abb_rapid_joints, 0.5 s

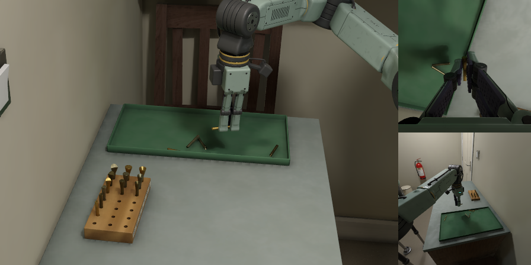R joints 65 100 -76 120 104 -98 41, 633 -31 98, 2 -2 -100, -28 96 -3, 7. Torso joints 602. Base. Camera 635 1270 790, 4 -87 -49, -100 -7 4
MoveAbsJ [65.1,99.6,-75.8,120.1,103.8,-97.5,40.8], vmax, fine, tool0;
g_MoveTo 7.0;
Set_torso [602.1];
Set_base [0.0,0.0,0.0];

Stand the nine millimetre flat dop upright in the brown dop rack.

MoveAbsJ [63.7,98.5,-74.7,120.1,102.0,-97.4,32.1], vmax, fine, tool0;
g_MoveTo 0.1;
Set_base [0.1,-0.1,0.0];
